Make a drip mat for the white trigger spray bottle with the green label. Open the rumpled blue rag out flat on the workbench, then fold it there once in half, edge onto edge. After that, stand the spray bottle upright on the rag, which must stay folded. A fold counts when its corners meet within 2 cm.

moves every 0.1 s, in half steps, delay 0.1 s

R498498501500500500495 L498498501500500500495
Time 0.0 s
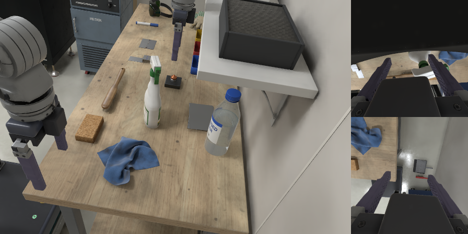C543 R456608325500600500488500401080e432546335 L514608443500600500488500401080e489546446

R502498508501498496500 L495496485500500494500
R517496514503494489488 L497496461501500483488
R534496523505488480500 L499494432502498472500
R544492531507484473488 L497488411502494466481
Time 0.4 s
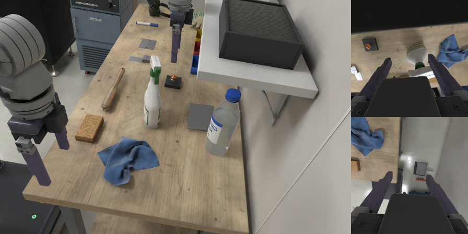C543 R458608327505600501491502400068e432546335 L514608438507600501488502401074e486546443

R551488537507482467500 L493484398501492466500
R551482539506482465492 L490484397500490471491
R552478541504482465500 L490486395500488479500
R554476541502482466491 L488490395499486488492
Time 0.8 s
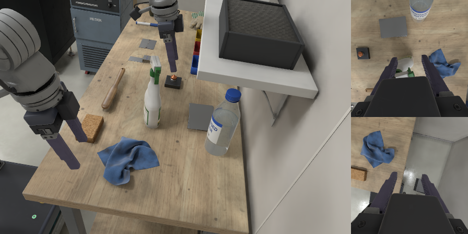C543 R468606334525596507504507400052e429546338 L513606418527596503495505400052e473546426

R554470541502482464500 L486494396498482494500
R553466539502482464492 L483498399496480499492
R554462541501482462500 L479500400494476502500
R554458541499484463496 L476502403493472504496
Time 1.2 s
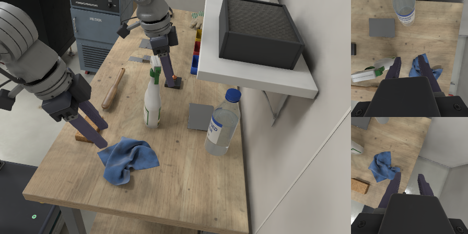C543 R479601342546588513518505402036e426546342 L510605397530595505507503400036e468546407

R546460536499486469500 L475502416493472506500
R535466527499490475500 L479502435495476506500
R522476517499494484500 L486500460497484505500
R509486510
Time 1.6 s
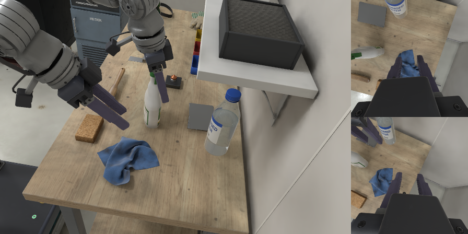C543 R487594348561577517526500404032e425546345 L506606382526596507525500403032e467546391

hold
L499498502
hold
hold
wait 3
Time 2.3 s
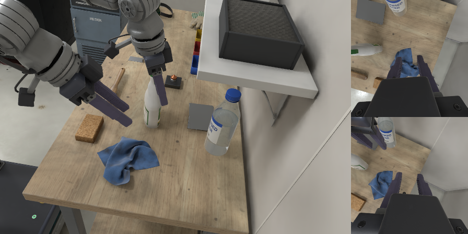C543 R488593349562576517527500404032e425546346 L506606380525597507526500404032e468546389

R497498503 L499498502
R497502503 L499504502
R499510502e498514499 L499512502e499514502
R500522500e499526498 L499524502e501526502
R500532500e499536498 L499534502e501536502
R498542501500500500500e500542500 L499542502e501542502
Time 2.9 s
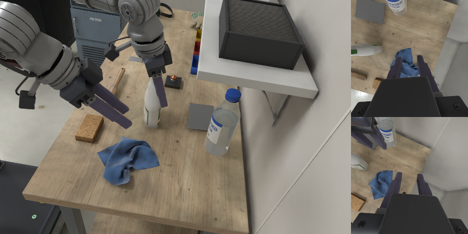C543 R488596349563576517527500404032e425548346 L505609381525597507526500404032e468548389

R499550502e502546499 L498550501e502546501
R499558502e506550500 L500560500e506550500
R499556502e506548500 L500558500e506548500
R498556501e504548499 L501558502e504548501
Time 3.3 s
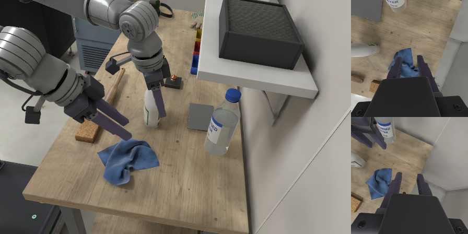C543 R488605349562577517527500404032e425557346 L505618381524597507526500404032e468557389

R498554501e502548499 L499558502e501548502
R498554501e502548499 L498558501e501548502
R499552502e502548499 L498558501e500548500
R499552502e502548499 L498558501e500548500
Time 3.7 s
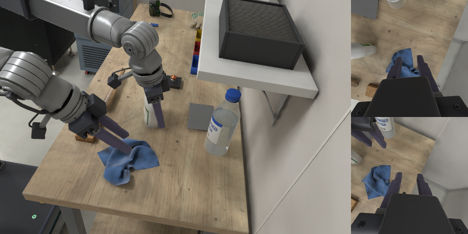C543 R488616349561577517527500404032e426567346 L506628381524597507526500404032e469567389

R501552502e502548499 L499558502e501548502
R500552500e502548499 L499556502e501548502
R498552501e502548499 L498556501e501548502
R498556501e502548499 L498560501e502548501
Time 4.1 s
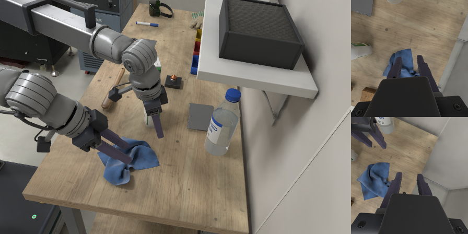C543 R488626349561577517527500404032e426577346 L506638381524597507526500404032e468577389

R498554501e502548499 L498558501e502548501
R501554502e502548499 L501558502e502548501
R499554502e500548500 L501558502e501548502
R499554502e502548499 L498558501e501548502
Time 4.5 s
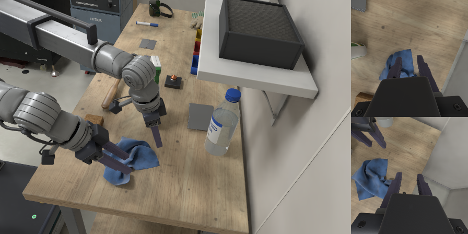C543 R488636349561577517527500404032e426587346 L506648381524597507526500404032e468587389

R498552501e500548500 L498558501e500548500
R498552501e500548500 L498558501e500548500
R498552501e499548498 L498556501e500548500
R498552501e502548499 L498556501e501548502
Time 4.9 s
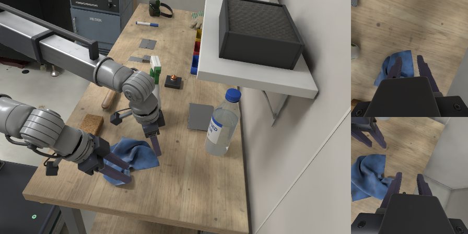C543 R488646349561577517527500404032e426597346 L506658381524597507526500404032e468597389

R500550500e499548498 L498554501e498548501
R501542502e496548499 L501546502e496548501
R501532502e496540499 L501536502e496540501
R499518502e496524499 L498522501e498524501
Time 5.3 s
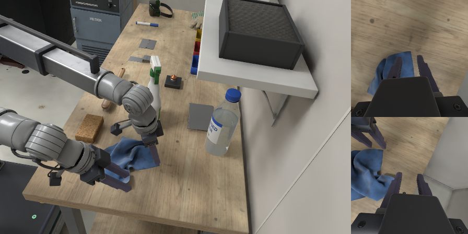C543 R488655349562577517527500404032e425607346 L505668381524597507526500404032e468607389

R498506501 L498506501
hold
hold
hold
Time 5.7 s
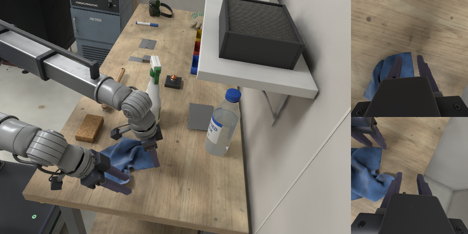C543 R488658349562576518527500404032e425610346 L505671381525597507526500404032e468610389

L500498500500496500500
L501498498500492500500
hold
hold
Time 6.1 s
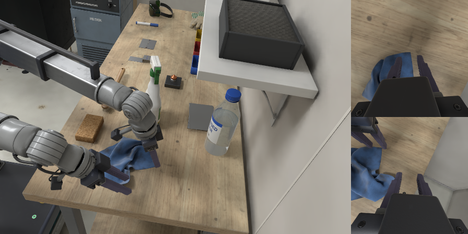C543 R488658349562576518527500404032e425610346 L506671380525597508529500404032e468610388

hold
L500498500
hold
L500500500
R499500502
R499502502 L499502502
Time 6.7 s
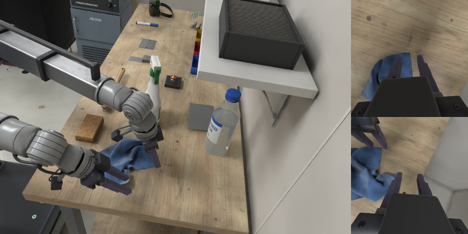C543 R488658349562576518527500404032e425610346 L506671380525597508530500405032e468610388

L499504502
R500502500 L498504501
R498504501 L498504501
R498506501 L498506501
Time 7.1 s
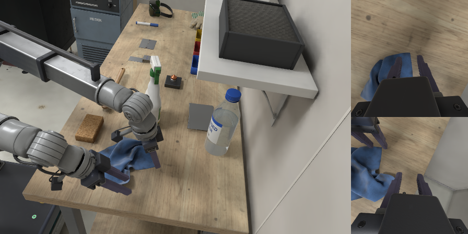C543 R488659349563576518527500404032e425611346 L506672380525597508530500404032e468611388

R498506501 L501506502
R501506502 L501506502
R501506502 L500508500
R499508502 L498508501
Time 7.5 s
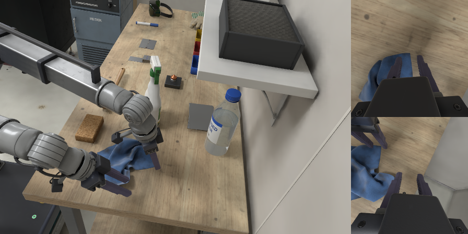C543 R488661349563576518527500404032e425613346 L506673380525597508530500405032e468613388

R498508501 L498508501
R498508501 L499508502
R500508500 L499510502
R498510501 L498510501
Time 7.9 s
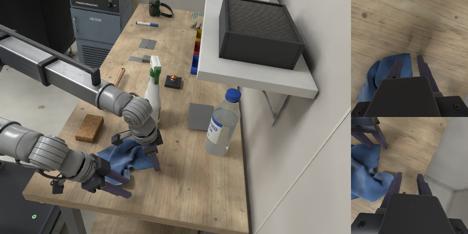C543 R488663349563576518527500404032e425615346 L506676380525597508530500405032e468615388

R498510501 L500510500
R498508501 L500508500
R501508502 L501510502
R502498501e500498500 L500498500e499498502
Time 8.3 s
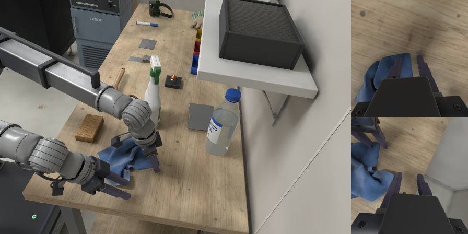C543 R487664349563576518527500404032e425617346 L506677380525596509530501404032e468617387

R502496501
Re500494500 L504496501498500501500e499494502
hold
hold
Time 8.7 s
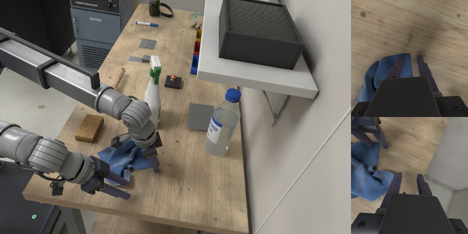C543 R487664349563576518527500404032e425617346 L506677380525596510529502404032e468617387

hold
L498498501500500500468
L498498501500500500500
hold
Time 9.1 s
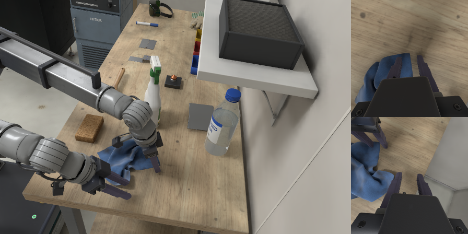C543 R488664349562576518527500404032e425617346 L506677380525596509529502404032e469617387

hold
hold
hold
hold
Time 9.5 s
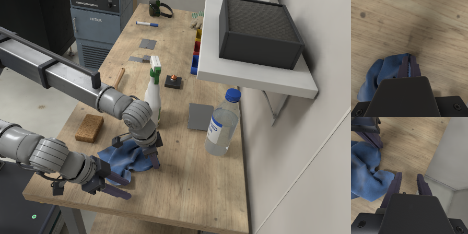C543 R488664349563576518527500404032e425617346 L506677380525596509529502404002e468617387

hold
L501498502498500499500
L501494502491498492500
L499490504483494484500
L498484507475492478500
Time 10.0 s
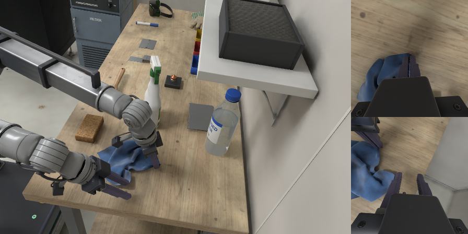C543 R488664349562576518527500404032e425617346 L506677380528596506530497405002e466617390

L496480507470492477500
L498474507468492476500
L497468505466492477500
L497464505466492477500
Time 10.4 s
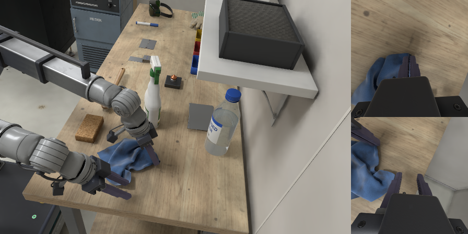C543 R488664349562576518527500404032e425617346 L506674381540591492533477408002e458617398

L498460507466494477500
L499454504466494477500
L500450506466494477500
L498446507465494479500
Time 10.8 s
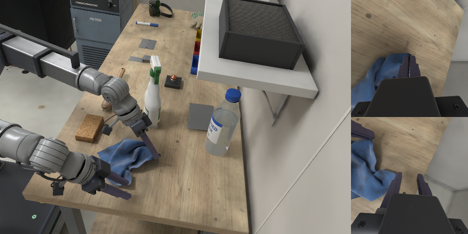C543 R488664349563576518527500404032e425617346 L506667382554580475532452418002e449617409

L498444507465494479500
L497438505465496479500
L499436504465496479500
L498432507463496480500
